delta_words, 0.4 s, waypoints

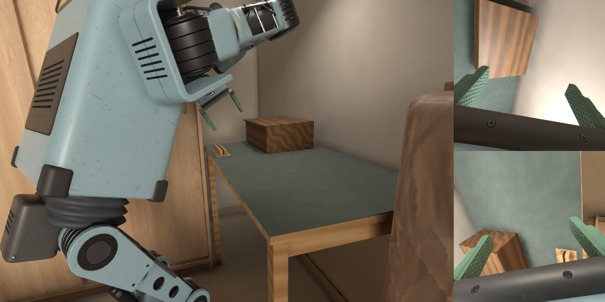R -4 97 884, 49 86 12, -84 50 -20, 110. L 84 -181 1243, 58 81 14, 78 -59 19, 110. Base. Camera 1073, -1 24 97, 100 6 0

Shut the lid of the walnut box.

R right 4 down 2 away 2 tipaway 0 L right 5 down 3 away 2 tipaway 0 B503499500
